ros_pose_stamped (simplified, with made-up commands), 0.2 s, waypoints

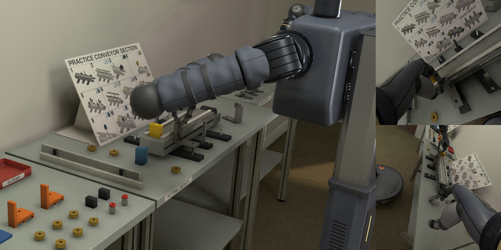R 390 -430 222, -1 1 -100, 27 96 0, 64, tips 15 7 125, 24 86 126, 6 86 126, -10 40 66, -21 40 59. L 430 100 125, 2 -1 -100, -99 -16 -1, 7, tips 15 -33 124, 15 -64 125, 6 -45 63, -10 -43 56, -22 -42 51. Base. Camera -524 1428 684, 54 -77 -33, -80 -59 7
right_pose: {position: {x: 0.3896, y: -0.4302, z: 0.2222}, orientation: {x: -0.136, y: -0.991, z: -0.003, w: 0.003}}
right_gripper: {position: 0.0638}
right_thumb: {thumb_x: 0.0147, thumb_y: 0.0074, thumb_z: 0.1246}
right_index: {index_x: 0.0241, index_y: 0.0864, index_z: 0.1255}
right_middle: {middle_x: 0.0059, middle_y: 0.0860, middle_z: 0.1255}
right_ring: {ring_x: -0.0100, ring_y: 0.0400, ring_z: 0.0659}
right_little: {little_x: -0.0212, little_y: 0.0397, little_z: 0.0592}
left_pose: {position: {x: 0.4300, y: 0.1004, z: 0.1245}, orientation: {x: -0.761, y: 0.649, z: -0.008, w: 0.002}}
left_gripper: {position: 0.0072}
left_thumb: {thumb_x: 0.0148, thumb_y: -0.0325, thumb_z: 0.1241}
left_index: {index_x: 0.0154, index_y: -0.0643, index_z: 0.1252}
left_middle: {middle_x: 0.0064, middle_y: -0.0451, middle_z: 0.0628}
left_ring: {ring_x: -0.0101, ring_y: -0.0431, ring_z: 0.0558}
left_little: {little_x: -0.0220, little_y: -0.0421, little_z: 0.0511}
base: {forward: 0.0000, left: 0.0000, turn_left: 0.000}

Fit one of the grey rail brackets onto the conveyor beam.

right_pose: {position: {x: 0.3894, y: -0.4301, z: 0.2222}, orientation: {x: -0.136, y: -0.991, z: -0.003, w: 0.003}}
right_gripper: {position: 0.0637}
right_thumb: {thumb_x: 0.0147, thumb_y: 0.0076, thumb_z: 0.1246}
right_middle: {middle_x: 0.0059, middle_y: 0.0861, middle_z: 0.1256}
right_ring: {ring_x: -0.0101, ring_y: 0.0403, ring_z: 0.0657}
right_little: {little_x: -0.0209, little_y: 0.0396, little_z: 0.0592}
left_pose: {position: {x: 0.4295, y: 0.0997, z: 0.1246}, orientation: {x: -0.760, y: 0.650, z: -0.007, w: 0.002}}
left_gripper: {position: 0.0000}
left_thumb: {thumb_x: 0.0162, thumb_y: -0.0456, thumb_z: 0.1201}
left_index: {index_x: 0.0172, index_y: -0.0514, index_z: 0.1215}
left_middle: {middle_x: 0.0064, middle_y: -0.0445, middle_z: 0.0627}
left_ring: {ring_x: -0.0104, ring_y: -0.0425, ring_z: 0.0560}
left_little: {little_x: -0.0214, little_y: -0.0416, little_z: 0.0511}
base: {forward: -0.0002, left: 0.0000, turn_left: 0.000}
